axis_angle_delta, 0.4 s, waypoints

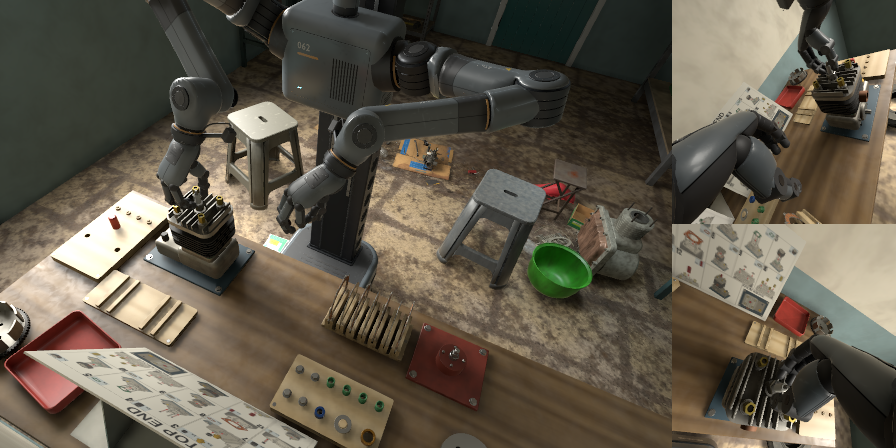R 539 -107 213, -26 7 -96, 92 -27 -27, 22, tips 17 27 123, 25 64 124, 6 66 125, -13 40 64. L 505 143 243, 0 0 -100, -83 57 0, 47, tips 17 -15 124, 26 -78 125, 6 -78 125, -13 -40 66. Base. Camera 1014 400 832, -65 -24 -72, -43 90 9

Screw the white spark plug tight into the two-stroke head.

right position: -0.3 0.1 -0.1; rotation: 0.00 0.02 1.00 53.5; gripper: 2.2; thumb: 0.0 0.1 0.0; index: 0.0 0.1 0.0; middle: 0.0 0.0 0.0; ring: 0.0 0.0 0.2
left position: 0.1 0.0 0.0; gripper: 4.7; thumb: 0.0 0.0 0.0; index: 0.0 0.0 0.0; middle: 0.0 0.0 0.0; ring: 0.0 0.0 -0.1
base: 0.0 0.0 0.0
